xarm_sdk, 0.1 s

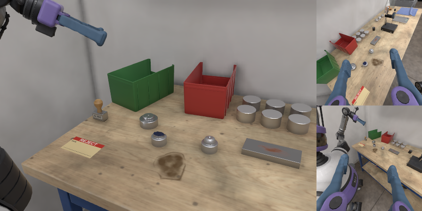R 307 -121 422, 1 93 -36, 96 -11 -26, 100. L 255 536 358, 86 -9 -51, -4 -99 12, 100. Camera 214 -93 492, 23 86 -46, 96 -28 -4
right.set_servo_cartesian([307.1, -121.4, 422.4, -144.0, -63.6, 50.5])
right.set_gripper_position(850)
left.set_servo_cartesian([255.0, 536.3, 357.8, 166.6, -58.5, 9.4])
left.set_gripper_position(850)

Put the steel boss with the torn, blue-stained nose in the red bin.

right.set_servo_cartesian([307.3, -121.2, 422.3, -144.0, -63.6, 50.5])
left.set_servo_cartesian([267.9, 559.4, 343.0, 168.1, -57.3, 10.6])
left.set_gripper_position(510)
